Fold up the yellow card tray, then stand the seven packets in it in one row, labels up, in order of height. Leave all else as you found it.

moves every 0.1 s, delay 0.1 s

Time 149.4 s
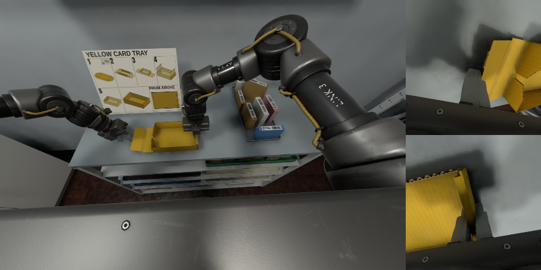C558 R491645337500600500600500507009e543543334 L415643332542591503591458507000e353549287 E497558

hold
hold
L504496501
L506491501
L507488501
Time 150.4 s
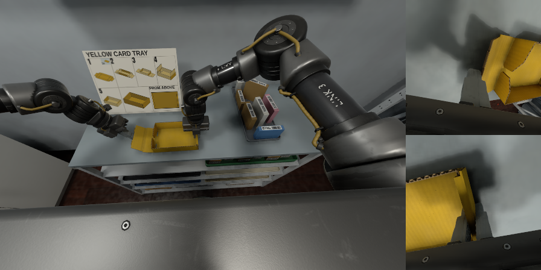C558 R491645338500600500600500507009e543543334 L419637332542591503591458507000e354546287 E497558

L509492502
L510492502
L512491502e504492506
L514490502500500500514
L513491502500500500509
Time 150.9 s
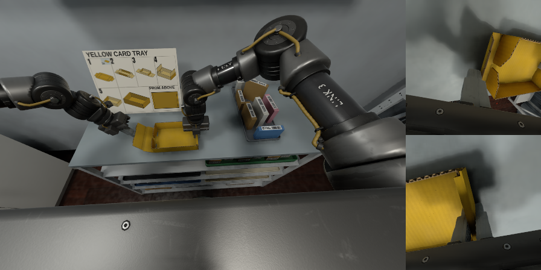C558 R491645338500600500600500507009e543543334 L423633332542591503591458507000e355544289 E497558

L512493502500500500516
L511494502
L511496502500500499510
L511497502
L511498502500500500518
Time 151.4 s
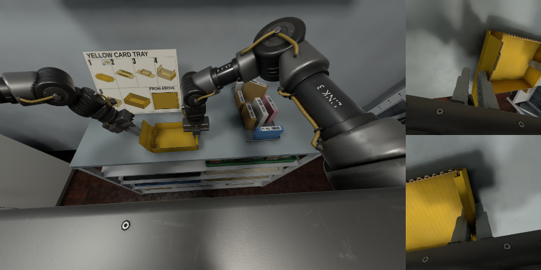C558 R491646338500600500600500507009e543544334 L429630333542591504590458507018e357542292 E497558

L511500502
L511501502499500500508
L511502502
L511503503500500500508
L510504503
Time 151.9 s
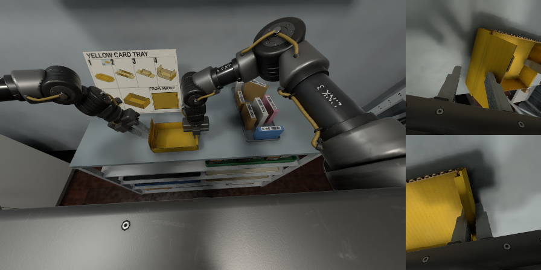C558 R491646338500600500600500507009e543544334 L435630333542591503590458507046e361543296 E497558

L509505503
L510505503
L510506503
L509506502
L507505502
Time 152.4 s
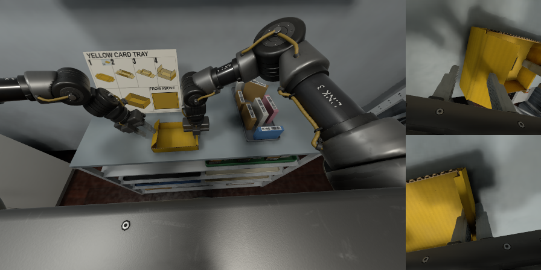C558 R491646338500600500600500507009e543544334 L439632333542591503590458507047e363544299 E497558

L505503502
hold
hold
hold
L503504501
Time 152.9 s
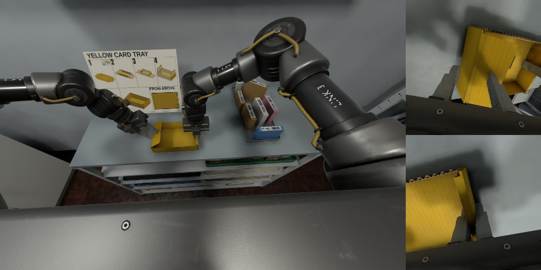C558 R491646338500600500600500507009e543544334 L441633334542591504590458507047e364545300 E497558

L506507501500500500497
L507508502
L506507502499500500492e506501506
L504507502
L503507501500500500495
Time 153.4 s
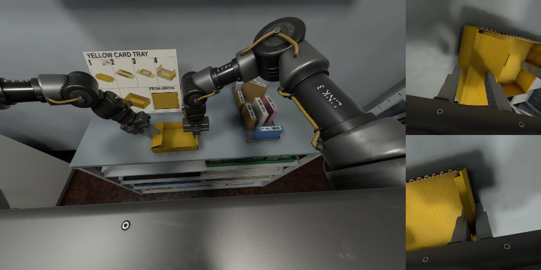C558 R491646338500600500600500507009e543544334 L443634334542591503590458507039e365546302 E497558

L503505501
L502503501500500501500
L501504501499500505500
L501506501499500510500
L501508501499500513500
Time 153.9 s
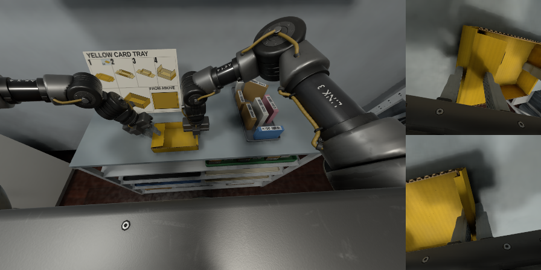C558 R491646338500600500600500507009e543543334 L444636334539592503592461507034e370545306 E497558

L501509501499500515500
L501510502498500515500
L500510502498500515496
L500511502499500514500
L499512501499500513500
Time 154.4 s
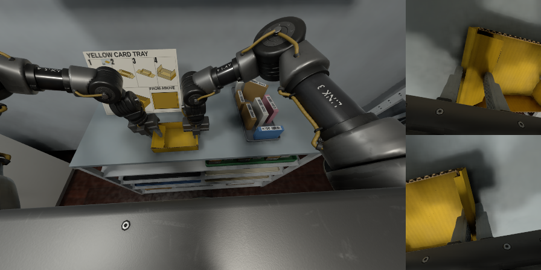C558 R491646338500600500600500507009e543543334 L444639334515599501599485507034e384541316 E497558

L500512501499500511500e531498516
L500512501499500509500
hold
L500505501
hold
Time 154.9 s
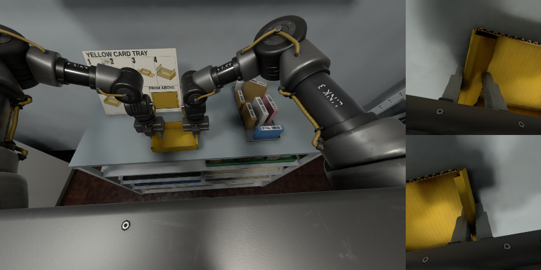C558 R491645338500600500600500507009e542543334 L444642334500600500600500507032e394539321 E497558

L500503501500500500500
hold
hold
L499503501500500500493
L498504501
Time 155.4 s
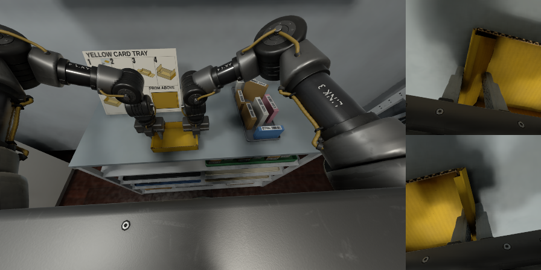C558 R491645338500600500600500507009e543543334 L444642334500600500600500507031e394540321 E497558

hold
L499503501499500499492
L499503501
L499503501
hold
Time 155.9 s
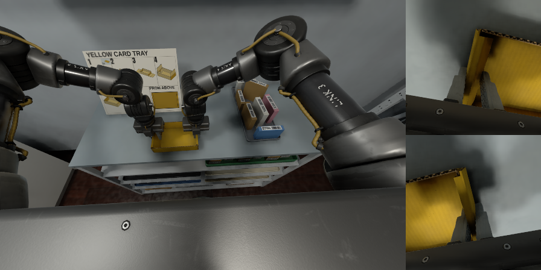C558 R491645338500600500600500507009e543543334 L443643334500600500600500507023e394540321 E497558

L498504501500500500490
L497504501500500500490
L497504501
L497505501
L497505501500500502490
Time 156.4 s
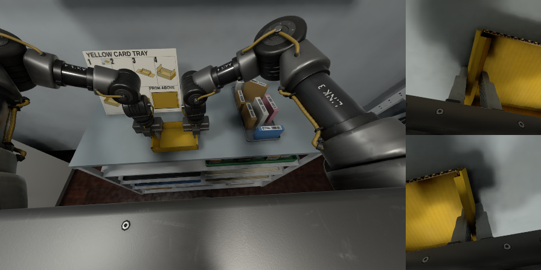C558 R491645338500600500600500507009e543543334 L442643334502600500600498507020e392540320 E497558

L496505501
hold
L496505501
hold
hold
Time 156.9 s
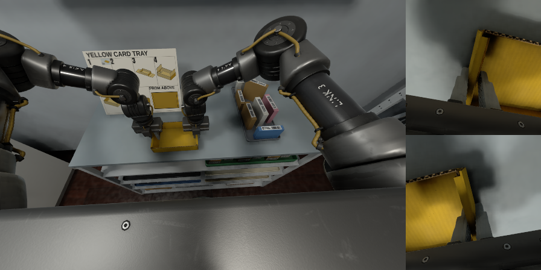C558 R491645338500600501600500507009e543543334 L442643334502600501600498507017e391540320 E497558

hold
L497506501
L497507501
L497508501
L497509501
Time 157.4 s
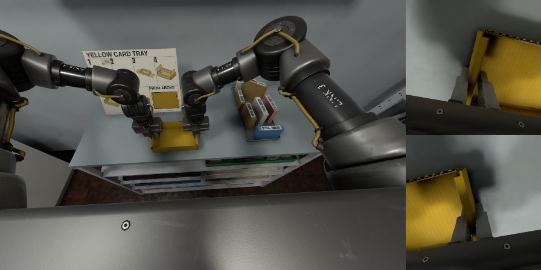C558 R491645338499600501600500507009e542543335 L442643334502600501600498507016e391540320 E497558

hold
L497510501
hold
L497510501499500501490
hold
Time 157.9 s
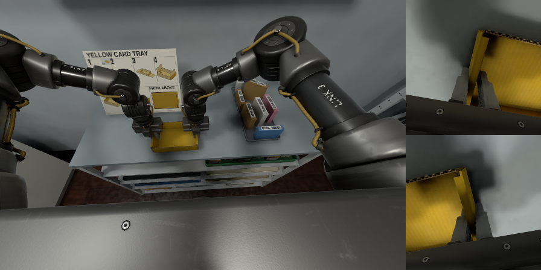C558 R491645338499600501600501507009e542543335 L442643334501600501600499507015e391540320 E497558

hold
L500509501
hold
hold
L500509501499500502504
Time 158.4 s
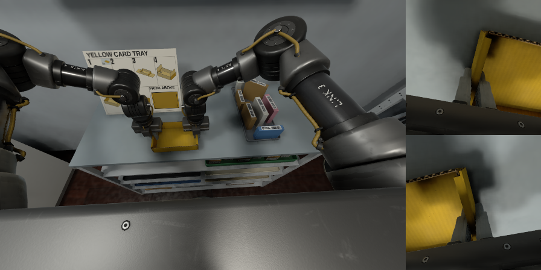C558 R491645338500600501600500507009e543543335 L441643334500600501600500507009e392540321 E497558

L499509501499500505506
L499509501499500506500
L498509501499500507507
L498509501499500508500
L498508501499500508507
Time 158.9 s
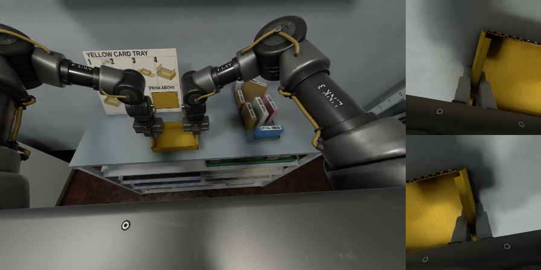C558 R491645338500600501600500507009e543543335 L441643334493600500600507507010e398540323 E497558

L498508501499500508500
L498508501499500508508
L498508501499500508500
L498507501499500508500
L498507501499500507500
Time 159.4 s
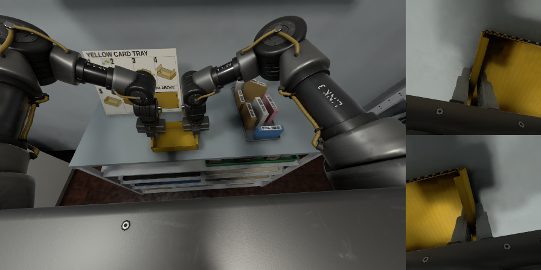C558 R491645338500600501600500507009e543543335 L440643334483599500598517507014e404539325 E497558

L498507501499500506500
hold
hold
L499505500499500501514
L499503500499500499504
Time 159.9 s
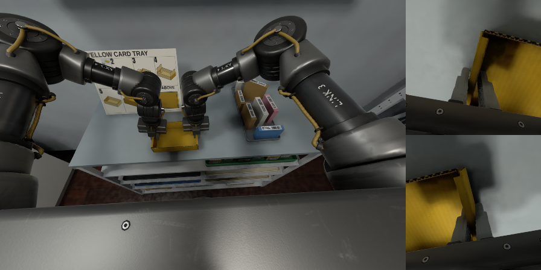C558 R491645338500600501600500507009e543543335 L440643334479598499597521507016e407539326 E497558

L499502500
L499500501500500500500
L500499501500500495500
L501499501501500489496
L502499502501500486500
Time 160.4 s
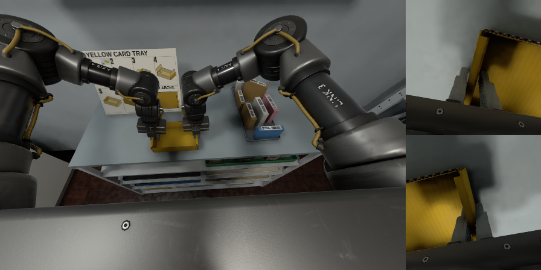C558 R491645338499600501600500507009e542543334 L440643333482598499598518507020e404540325 E497558

L504498502501500486500
L503498502500500491500
hold
hold
hold
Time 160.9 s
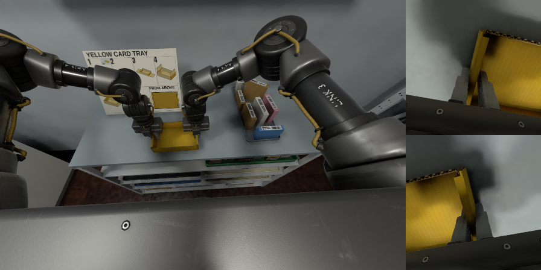C558 R491645338500600501600500507009e543543334 L442642334500600500600500507016e392540320 E497558

hold
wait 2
L500503501e501498501
hold
L499502501
hold
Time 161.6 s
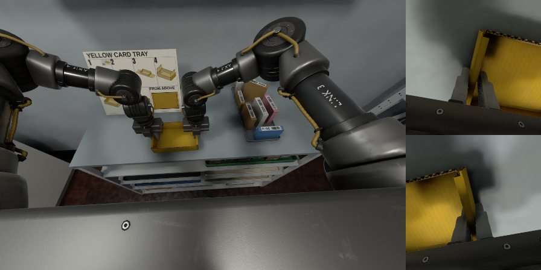C558 R491646338500600501600500507009e542544334 L442644334500600500600500507016e392541321 E497558

hold
hold
L499493501500500500506
L499485501
L499482501
